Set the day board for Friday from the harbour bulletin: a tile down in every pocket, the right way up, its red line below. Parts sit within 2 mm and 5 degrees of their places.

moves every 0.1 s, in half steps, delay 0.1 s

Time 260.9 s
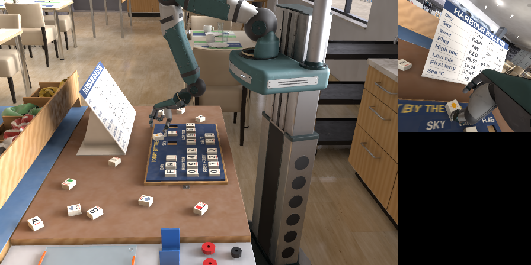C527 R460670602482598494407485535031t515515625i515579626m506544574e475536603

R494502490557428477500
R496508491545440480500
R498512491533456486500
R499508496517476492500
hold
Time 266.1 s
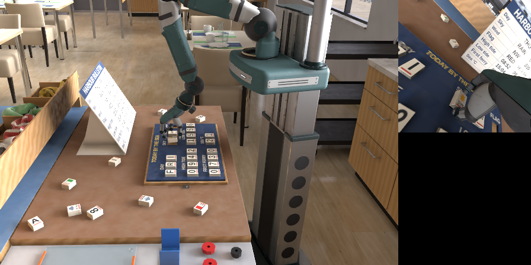C527 R475676592513599503401513506021t515521624i515571625m507544568e473535595

hold
hold
R499504504t500506499m500500499
R498508508502498499500i501494499
R498510508
R499510504
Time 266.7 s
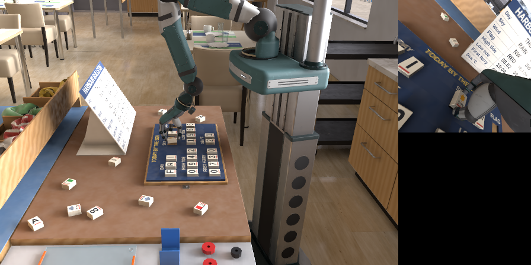C527 R474678593513599504401513505021t515522624i515571625m507544567e473536596

R497508503
R492504506501500502500
R496506505502500509500
R503510503501502517500
R506510500501502519500
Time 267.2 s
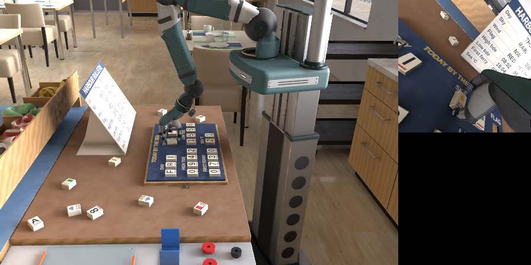C527 R474680594507600505400507506021t515520624i516569625m507544567e472541597

R506510500501502513500
R504508499500500506500
hold
R502506501
hold
Rt500505500i500497500
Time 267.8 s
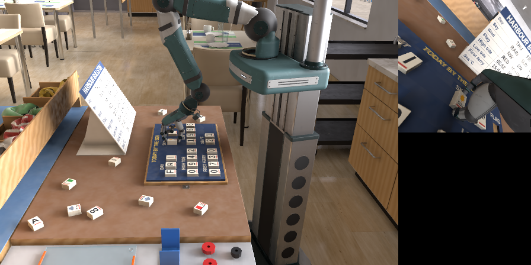C527 R474680594501600506400500506021t515521624i515570625m507544567e471545597

Rt500502500i500499500
Rt500499500i500501500
R501504502t500496500i500503500
R501498502t500494500i500506500
R502486501t500492500i500511500m500500503
R503468505499502498500t500495500m500499505
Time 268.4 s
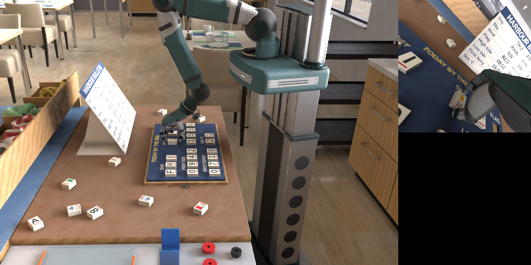C527 R474679594501600506400501506027t515516625i515574625m507544567e471543597

R512446524500510494500t500498500i500504500m500500506
R523432552499518489500t500501500
R539440584497530482500t500501500
R554458609494542476500m500500501
R561474623491548473500
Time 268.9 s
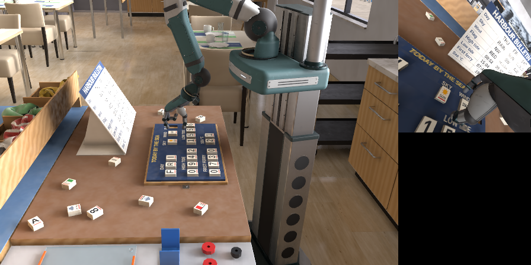C527 R481666606511599503403510523033t515514624i515580625m507544573e483524612

R563482624491548474500
R553490605491540481500
R542494579492528485500
R524498546496516491500
R510500522
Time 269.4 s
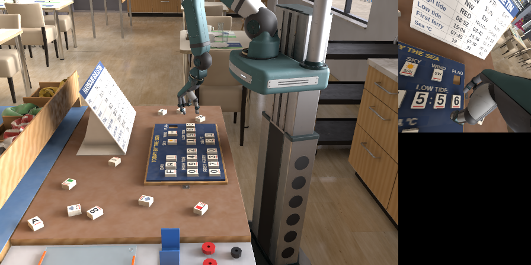C527 R494662630527595488420529552033t515514624i515580625m507544574e498516630

hold
R503500503
hold
R502500501500500500500
hold
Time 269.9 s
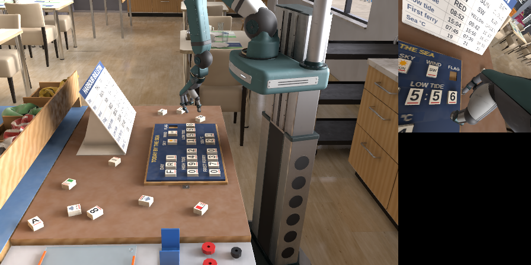C527 R495662631527595488420530553033t515514624i515580625m507544574e499516631

R502502501
hold
hold
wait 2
B498500506
B494500516
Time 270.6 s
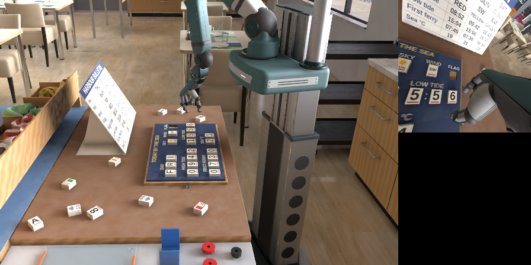C527 R495663631527595488420530553033t515514624i515580625m507544574e499516631

B489500529
B485499541
B481499551
B478499559
R501498498 B475498567
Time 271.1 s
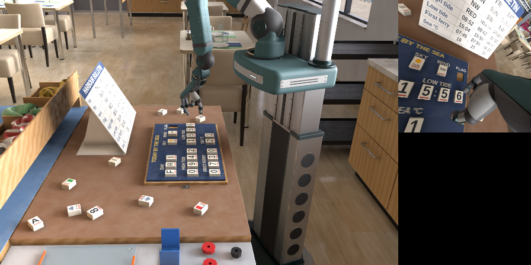C527 R497663624529595491414530542033t515514624i515580625m507544574e501516623

B473498574
B471498577
B470498579
B469498582
B470498580
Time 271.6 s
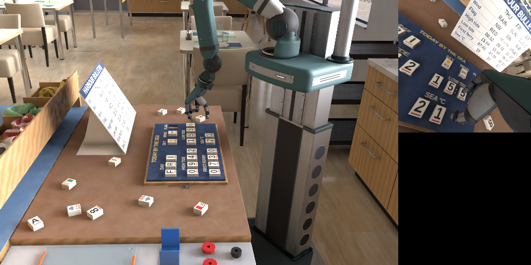C527 R504662608530595500406530516033t515514624i515580625m507544574e509516609

B471498577
B473498572
B476498565
B479499557
B482499547
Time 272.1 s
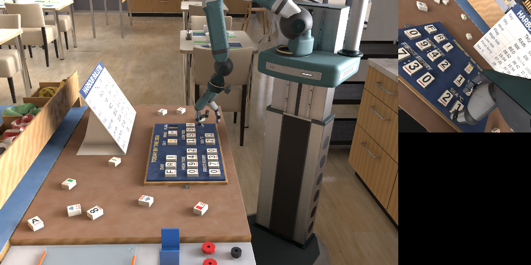C527 R514662597529595507405530491033t515514624i515580625m507544574e518516599

B486499537
B491499526
R497502499 B495499513
R497502499 B497499505
B496499504
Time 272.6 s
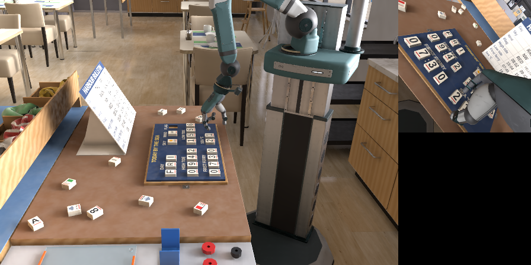C527 R519663593528595510406530482033t515514624i515580625m507544574e522516596

B492499509
B487499514
B482499518
B477499522
B472499526
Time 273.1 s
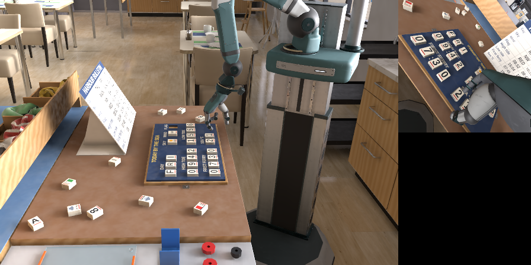C527 R522663594528595512407530478033t515514624i515580625m507544574e525516597

B468499530
B464499534
B460498539
B456498545
B452498548
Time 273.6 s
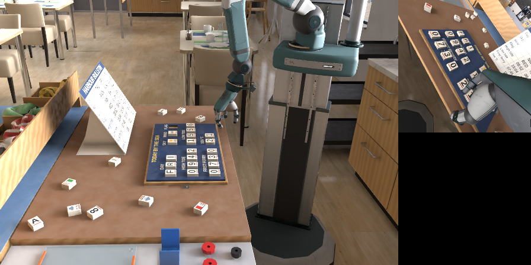C527 R534663601526595515411530465033t515514624i515580625m507544574e538516606

B449497552
B445497556
B442497559
B439496562
B437496566
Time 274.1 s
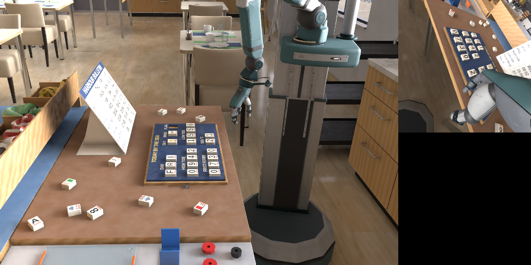C527 R548663613523595520419530450033t515514624i515580625m507544574e550516616

R502500500 B434496567
B431495569
R500500500 B429495574
B427495574
B426495575
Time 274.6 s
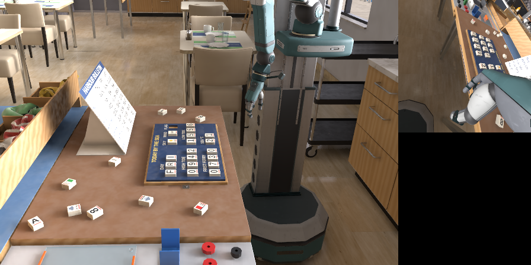C527 R565662634516595525436530429033t515514624i515580625m507544574e567516641

B424494578
B424494579
B423494579
B422494578
B421494579
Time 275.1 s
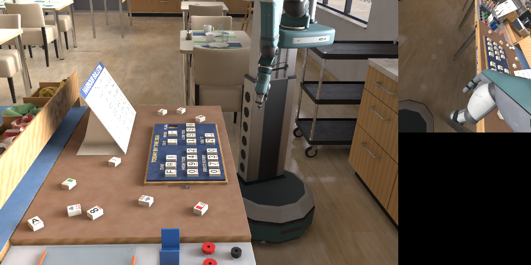C527 R576662661508595529460530413033t515514624i515580625m507544574e576516668

B422494579
B423494579
B423494578
B424494576
B425494575
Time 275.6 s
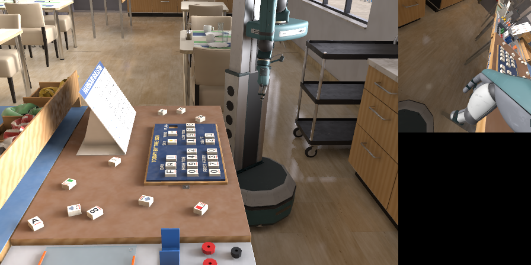C527 R578663690499595530487530405033t515514624i515580625m507544574e576516696

B427494573
B429495571
B430495568
B432495566
B435496564
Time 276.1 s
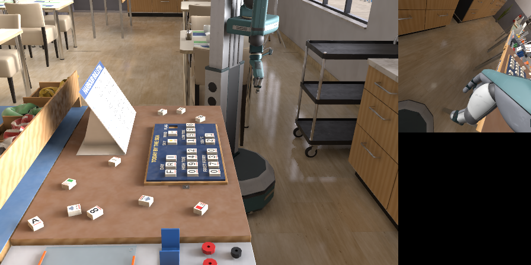C527 R573663717491595529513530405033t515514624i515580625m507544574e569516722

B438496561
B441497558
B444497555
B447497551
B450498548
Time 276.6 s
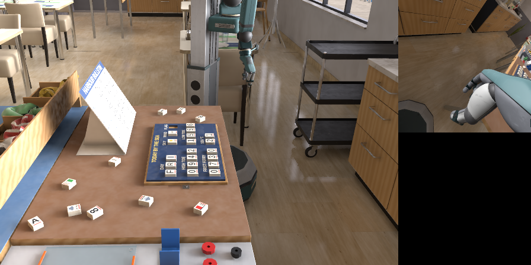C527 R562662737485595526535530411033t515514624i515580625m507544574e558516740

B454498543
B458498541
B462499537
B466499531
R500500498 B471499527
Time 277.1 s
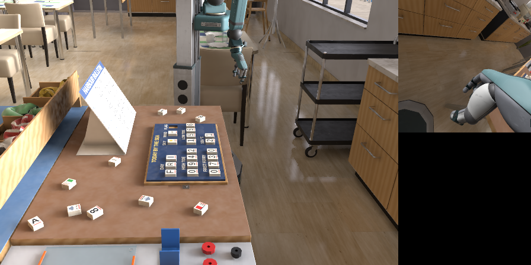C527 R552662749481595523548530418033t515514624i515580625m507544574e548516752

B475500524
B479500518
B483500516
B488500512
B493500508
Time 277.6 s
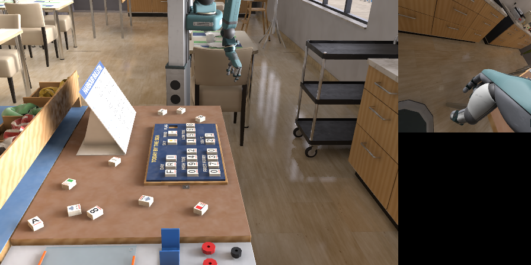C527 R546662755479595522555530422033t515514624i515580625m507544574e542516756

B498500503
B500500494
B501500480
B500500464
R498500498 B500500449
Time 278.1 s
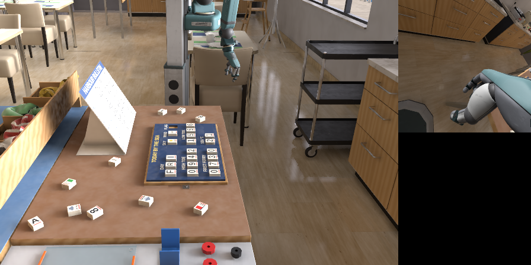C527 R544662754479595522553530421033t515514624i515580625m507544574e540516755

B500500437
B500500430
R500500500 B500500426
B500500426
B500500428
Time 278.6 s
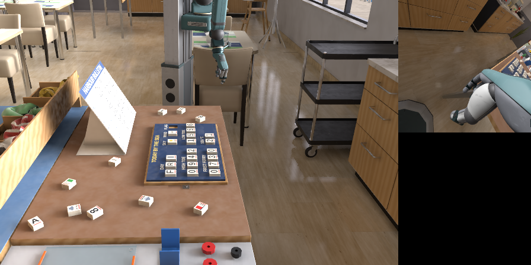C527 R525663743486595526531530410033t515514624i515580625m507544574e520516744

B499500436
B499500445
B499500458
B500500473
B500500489
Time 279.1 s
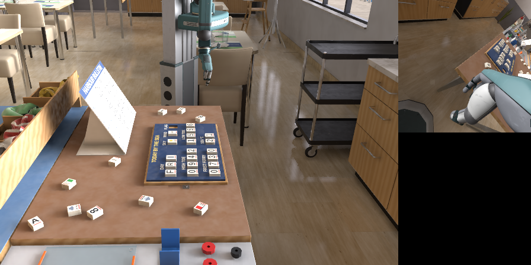C527 R509663738491595529513530405033t515514624i515580625m507544574e506516741

R503500501
hold
hold
hold
E498499
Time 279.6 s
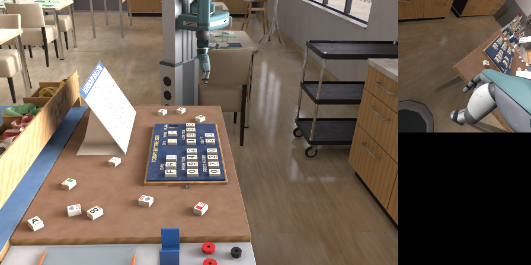C527 R508663738492595529512530405033t515514624i515580625m507544574e506516741

E484493
E458481
E424466
E392452
E367441
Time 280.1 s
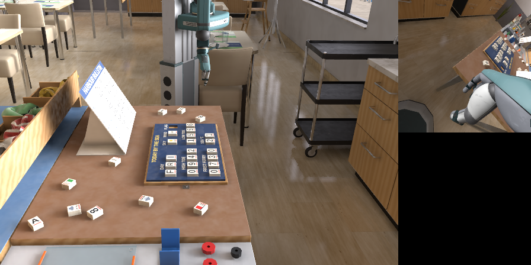C527 R508663738492595529512530405033t515514624i515580625m507544574e506516741

E353435
E352434
E363439
E386449
E418464
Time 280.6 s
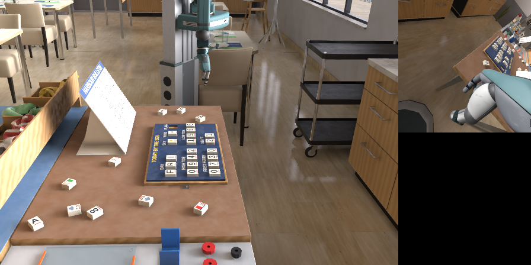C527 R508663738492595529512530405033t515514624i515580625m507544574e506516741

hold
hold
hold
hold
hold
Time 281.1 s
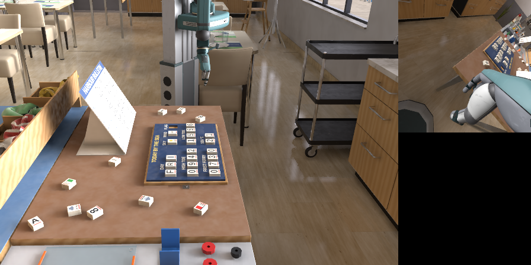C527 R508663738492595529512530405033t515514624i515580625m507544574e506516741

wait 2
R472496490498512500500t500505500i500495500
R438490480496524499500
R403490465494536499500t500505500i500495500
R379492457492540501500i500497500
R367494453492542501500i500499500
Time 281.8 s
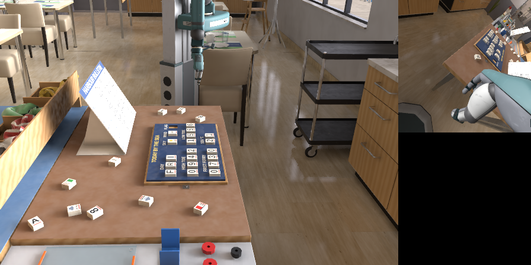C527 R495661732497596527494527404026t516518625i515575625m507544574e491514743

R365496453492538501500t500503500i500497500
R363502456490536504500t499500500i500501500
R361506456490532504500i500501500
R359508454493528505500t500499500
R358508452493526505500
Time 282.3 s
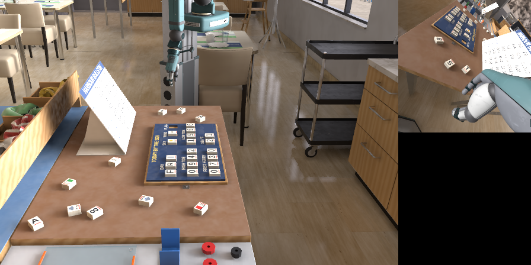C527 R461661720504598520462519409024t515519625i515574625m507544574e470517749

R361510454491524506500
R361508456491522506500
R363510456491520506500
R367514455493518505500
R369514455493516505500
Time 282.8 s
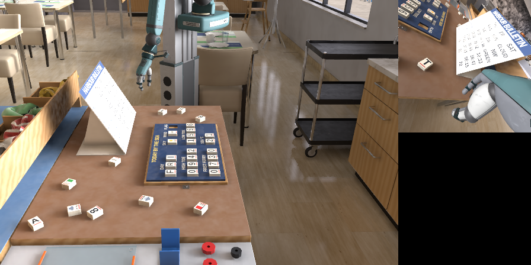C527 R426664707503599512444512418025t515519625i515575625m507544574e456527752

R369514455491514508500
R371514452491514508500
R372518450491512508500
R377524451493512507500
R383532456493510507500
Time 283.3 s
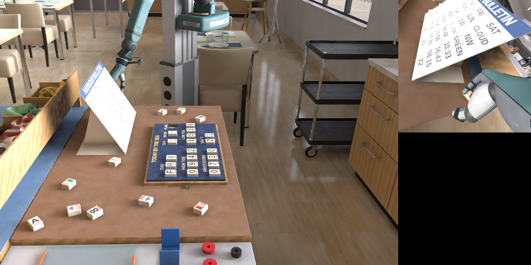C527 R392668695500600506434505425025t515519625i515575625m507544574e445546753

R412536470495508505500
R446536482495504505500
R476524492
hold
hold
